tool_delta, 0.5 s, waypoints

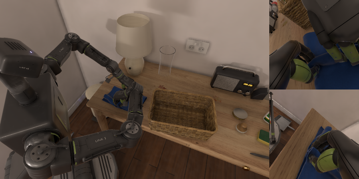R -118 845 645, -4 100 3, -92 -5 40, 4, tips 17 43 120, 22 62 125, 5 61 124, -12 60 122, -27 61 109. L -62 845 748, 3 100 -3, -92 4 39, 4, tips 17 -42 120, 20 -62 124, 4 -61 124, -13 -58 122, -28 -60 110. Camera 863, -2 73 68, 100 3 0

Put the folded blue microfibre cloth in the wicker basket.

R501493458503500501496t503528485i497476491m500487495r500495499l500496500 L499501457498500500496t503472485i501525491m500513495r500504500l500505500
